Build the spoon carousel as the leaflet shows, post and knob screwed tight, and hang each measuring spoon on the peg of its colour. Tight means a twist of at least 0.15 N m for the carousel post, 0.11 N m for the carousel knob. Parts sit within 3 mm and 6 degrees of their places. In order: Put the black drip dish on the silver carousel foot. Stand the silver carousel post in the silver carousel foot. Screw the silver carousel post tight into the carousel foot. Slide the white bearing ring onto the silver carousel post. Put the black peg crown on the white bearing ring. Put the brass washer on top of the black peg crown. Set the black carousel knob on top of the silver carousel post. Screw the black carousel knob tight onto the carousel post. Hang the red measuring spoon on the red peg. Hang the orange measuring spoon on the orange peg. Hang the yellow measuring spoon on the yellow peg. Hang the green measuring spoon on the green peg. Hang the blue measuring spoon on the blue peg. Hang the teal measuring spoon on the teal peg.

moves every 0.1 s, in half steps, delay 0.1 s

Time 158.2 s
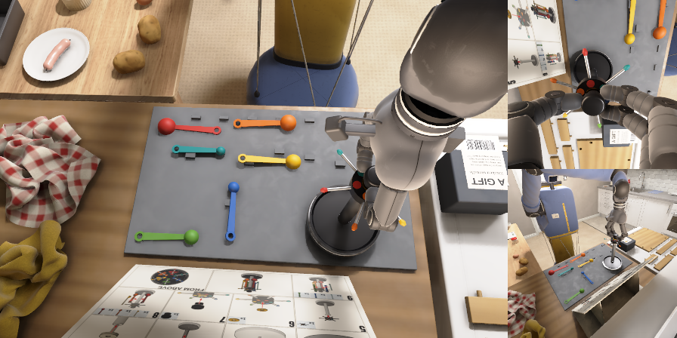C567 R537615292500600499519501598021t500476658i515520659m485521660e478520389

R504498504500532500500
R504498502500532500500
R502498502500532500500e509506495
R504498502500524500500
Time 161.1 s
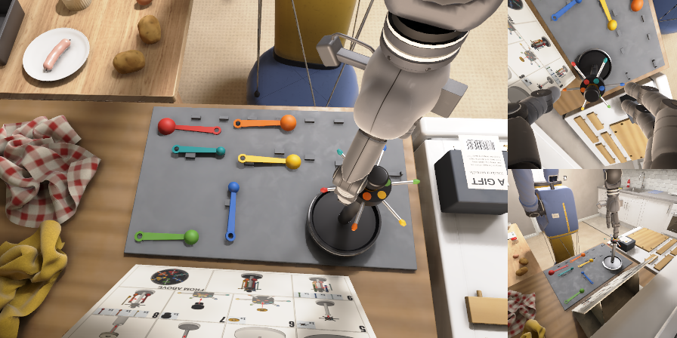C567 R533600296507599489560505580099t500438677i515559678m485560678e462511398

R468506536480518486500
R463516548478524484500
R452530558476530485500
R447542564476534485500
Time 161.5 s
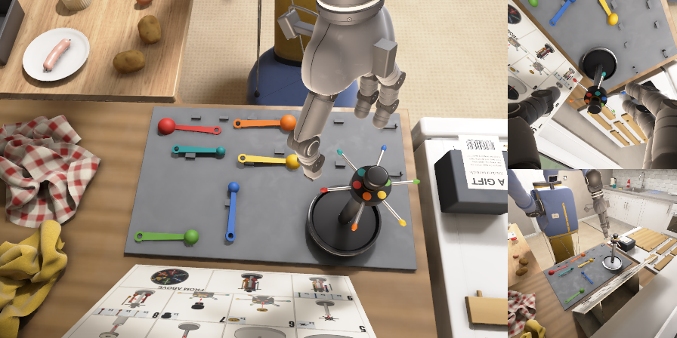C567 R525602304514595472573510568099t500438677i515560678m485560678e433515405

R446556571476538487500e398532538
R446570575481538490500e418528536
R448574576485534492500e434528526
R448578574491528491500e442532521
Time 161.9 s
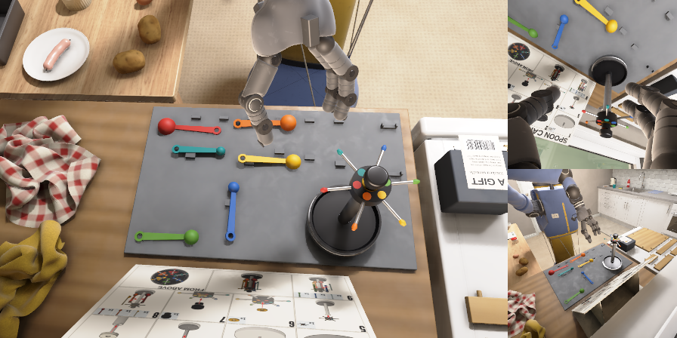C567 R512614319512586451590512542099t500438677i515560678m485560678e410521414

R446578575495522491500
R446578575501514488500
R444576575506506483500
R445572569508498479500e386588557
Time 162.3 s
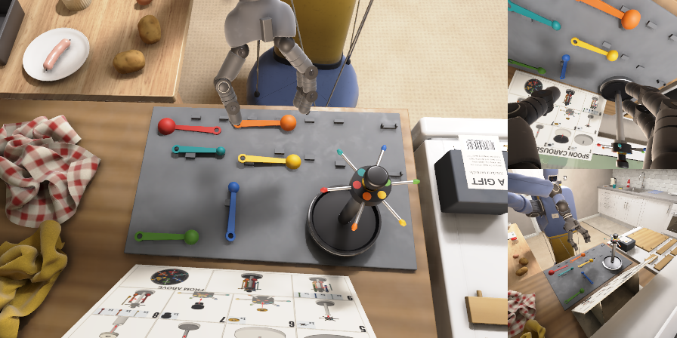C567 R500632335510583445597506525099t500438677i515560678m485560678e396529419

R454560558507492477500
R461548549507488477500
R463546545507486475500
R466546540505484473500
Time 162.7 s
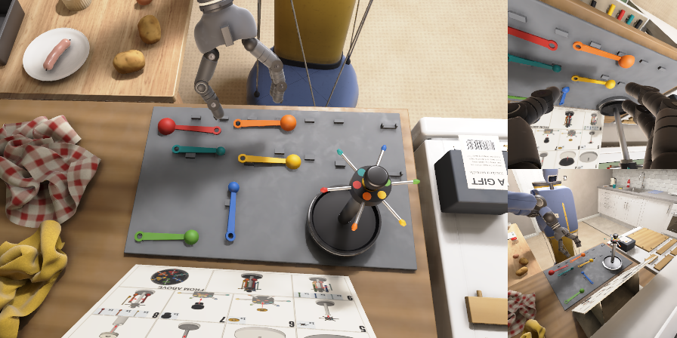C567 R490646349525582449595488529099t500438677i515560678m485560678e372549434

R470544534503484473500
R480526518502488482500
hold
R504498500
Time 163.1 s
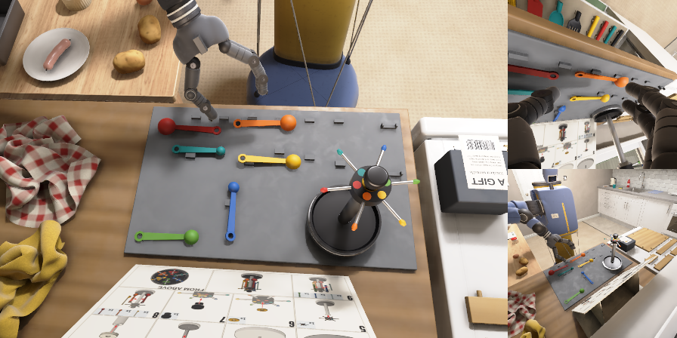C567 R483655356544577455588472538099t500438676i515560678m485560678e355570451

hold
R502500500
R505516493e501504494
R511534487
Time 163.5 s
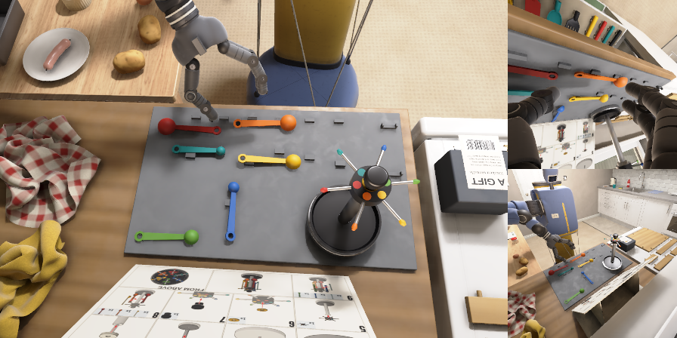C567 R484655356545577455588471538099t500438676i515560678m485560678e355570451

R509534489
R504524496
R502510502
hold
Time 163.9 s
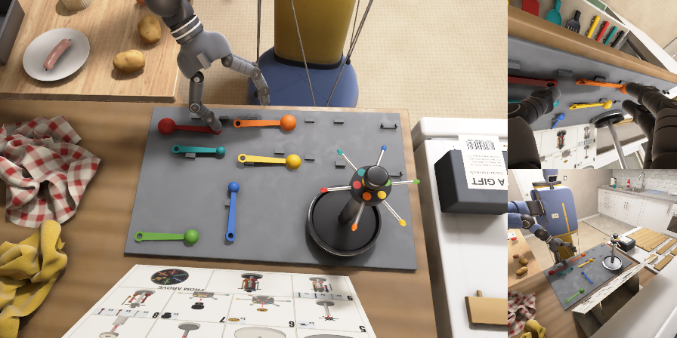C567 R485662353545577455588471538099t500438676i515560678m485560678e356573447

R502498502
hold
hold
hold
R502496502
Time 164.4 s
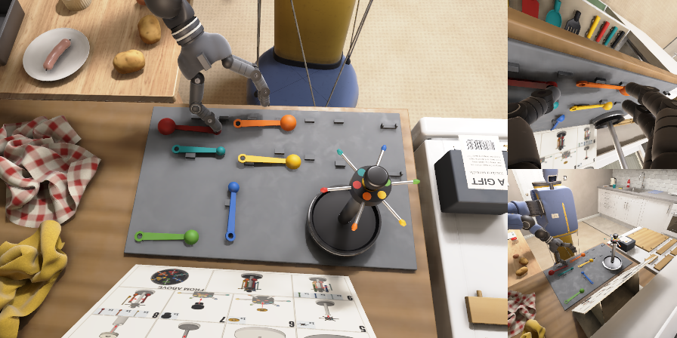C567 R485663353545577455588471538099t500438676i515560678m485560678e356573447

R504496502
hold
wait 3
R502500500
R502502500
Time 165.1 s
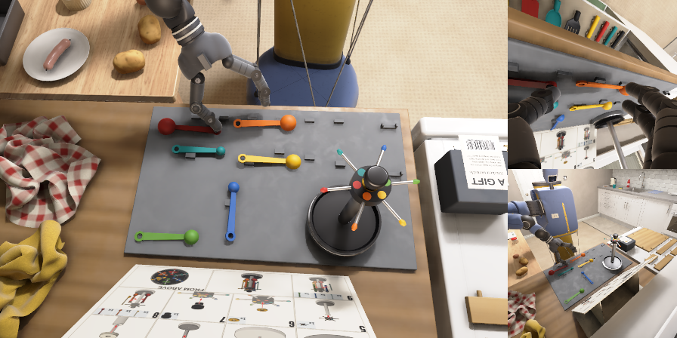C567 R485663353545577455588471538099t500438676i515560678m485560678e356573447

R502504502
R502498502
hold
hold
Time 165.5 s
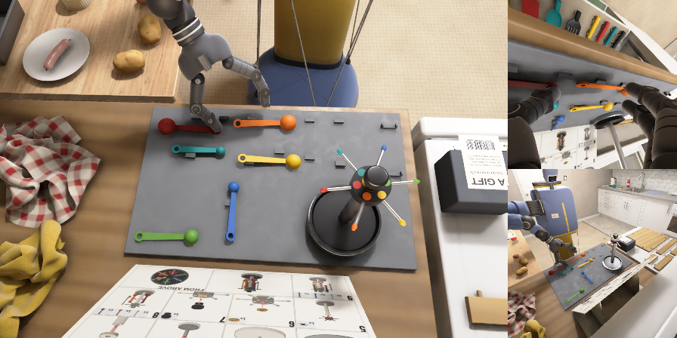C567 R485663353545577455588471538099t500438676i515560678m485560678e356573447

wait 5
R500498502t500499500
R490498497
R477498493
R471498491
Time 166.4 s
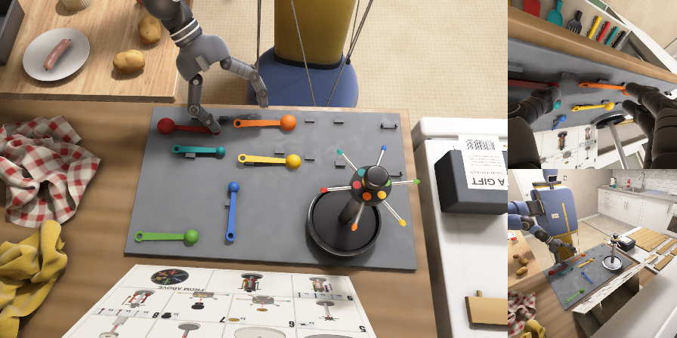C567 R483663353545577455588471538099t500439676i515560678m485560678e355574448

R469498491
R471498491
R473500491
R483500496
